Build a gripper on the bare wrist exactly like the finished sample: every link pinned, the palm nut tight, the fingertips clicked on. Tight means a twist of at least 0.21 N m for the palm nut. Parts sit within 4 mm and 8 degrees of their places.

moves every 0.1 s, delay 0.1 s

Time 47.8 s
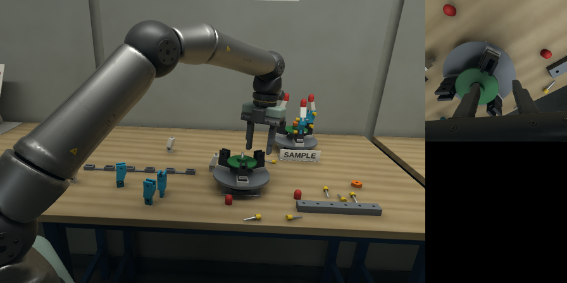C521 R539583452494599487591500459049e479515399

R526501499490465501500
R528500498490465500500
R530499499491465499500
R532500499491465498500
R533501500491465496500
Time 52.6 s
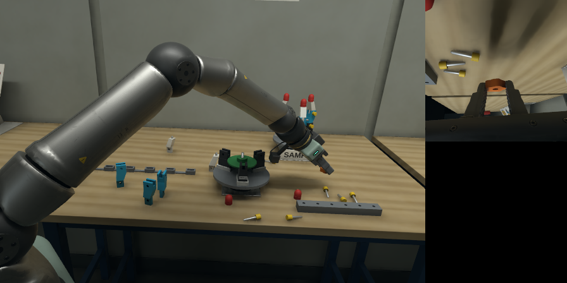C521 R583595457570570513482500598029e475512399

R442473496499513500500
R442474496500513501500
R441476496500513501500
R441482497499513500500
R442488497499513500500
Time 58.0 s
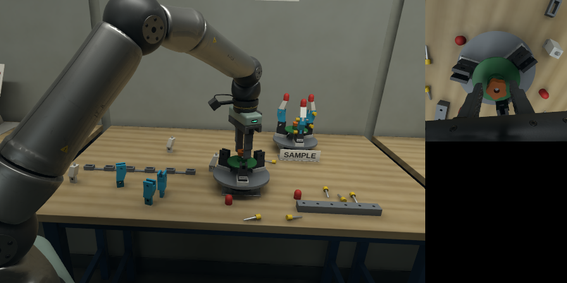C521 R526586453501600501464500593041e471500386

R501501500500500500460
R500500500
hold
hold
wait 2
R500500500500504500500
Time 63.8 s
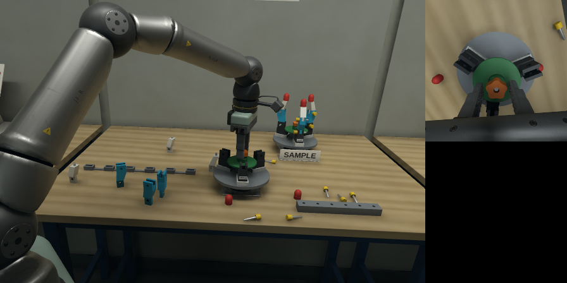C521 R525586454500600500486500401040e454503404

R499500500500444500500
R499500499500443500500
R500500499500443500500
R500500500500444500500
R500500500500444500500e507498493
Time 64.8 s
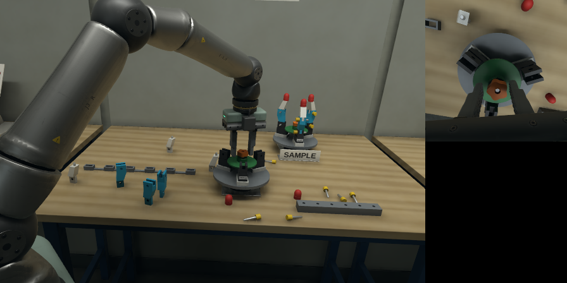C521 R525586453500600500589500545040e464499392

R501500500500444500500
R500500500500443500500
R500500500500443500500
R501500500500444500500
R501500500500448500500
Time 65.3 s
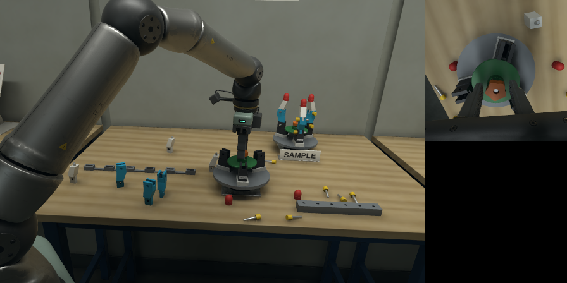C521 R525586453500600500502500600040e470500387

R500500500501455500500e505501495
R500500500501469500500
R500500500500483500460
R500500500500493500500
hold
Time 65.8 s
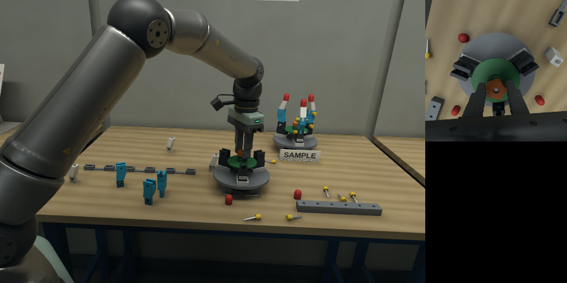C521 R525586453500600500453499588029e472501386

R500500500
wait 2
R500500500500504500500
R500500500500511500500
R500500500500524500500
R500500500500537500500
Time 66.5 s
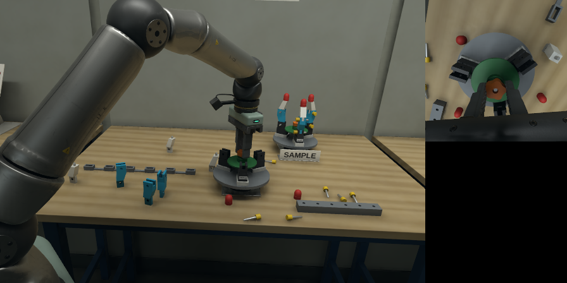C521 R525586454500600500471499596029e471500386

R501500500500546500500
R501500500500551500500
R501500500500552500500
R501500500500552500500
R501500500500553500500
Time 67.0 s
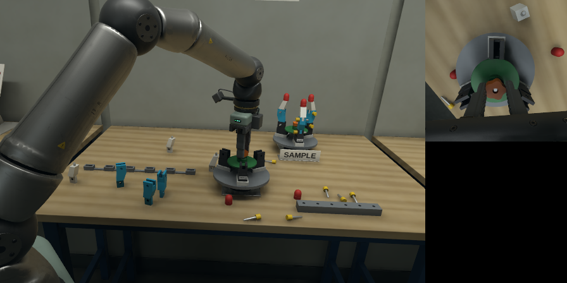C521 R526586453500600501561499579029e467500390

R500501500500553500500
R500501500500552500500
R500501500500552500500
R500501500500553500500
R500501500500553500500e490502511
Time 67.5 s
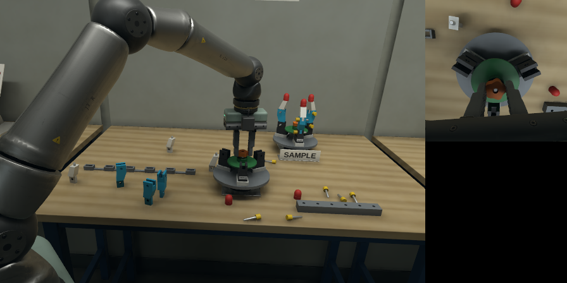C521 R526586453501600500600499490029e462500395

R500501500500552500500
R500501500500552500500
R500501500500553500500
R500501500500553500500
R500501500501552500500
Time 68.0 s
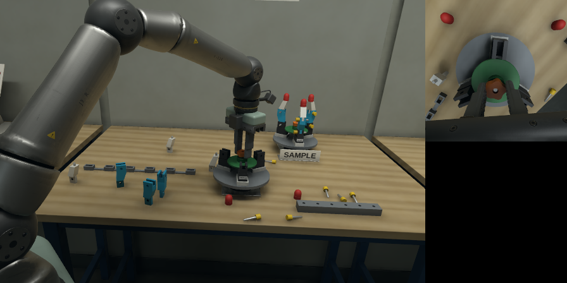C521 R526586453500600499545499411029e457501400

R500501500500552500500e490504511
R500501500500552500500
R500501500500553500500
R500501500500553500500
R500501500500552500500
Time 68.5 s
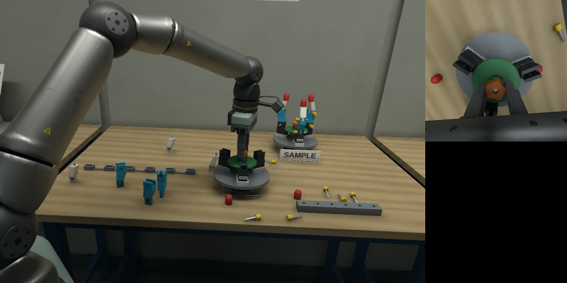C521 R525586453500600500448500414029e452503406

R500501500500552500500
R500501500500553500500e490507512
R500501500500553500500
R500501500500552500500
R500501500500548500500
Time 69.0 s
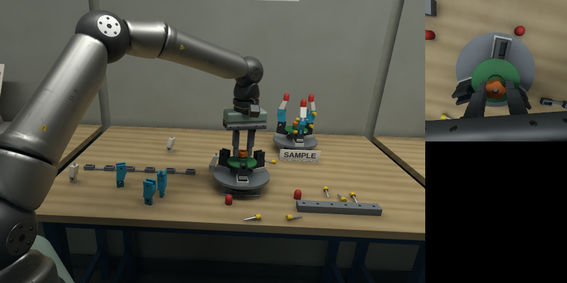C521 R525587453500600500400500498029e448507412

R500501500500542500500
R500501500500529500500
R500501500500516500500
R500501500500507500500
hold
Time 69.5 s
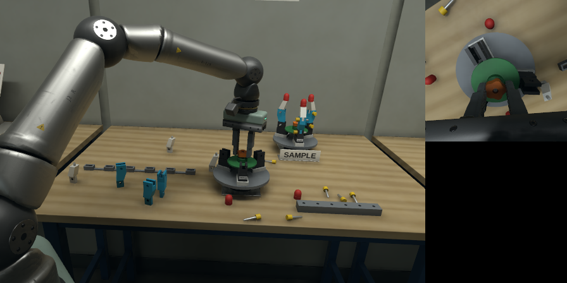C521 R525587453500600500410500544029e446509414

hold
R500501500500500500511
hold
hold
hold
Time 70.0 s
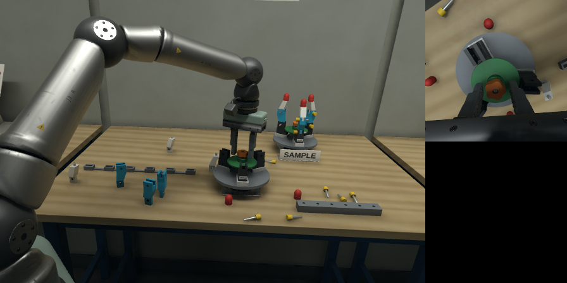C521 R525587453500600500410500544040e446509415

R500499500500499500500
R500499500500495500500
R500500500500489500500
R500500500500475500500
R500500500500460500500e504495493
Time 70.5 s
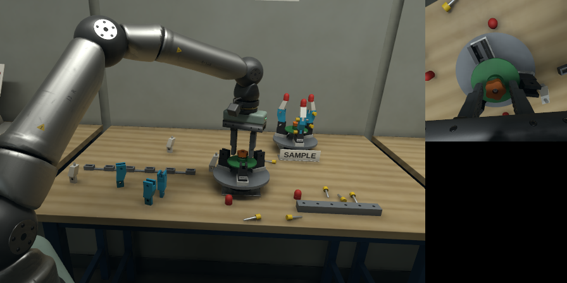C521 R525587453499600500403500525040e447508413

R501500499500450500500
R501500499500446500500
R500499499500444500500
R500500499500443500500
R501500500500443500500
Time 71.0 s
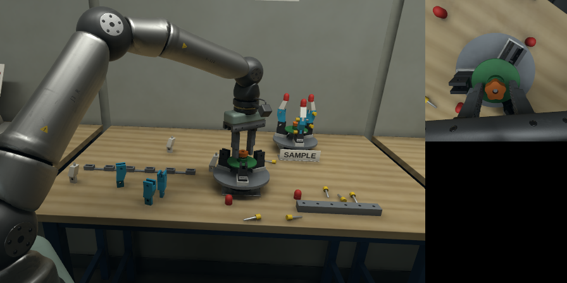C521 R525587453500600499437500422040e451504407

R501500500500444500500
R500500500500443500500e507495491
R500500500500443500500
R500500500500444500500
R501500500500444500500
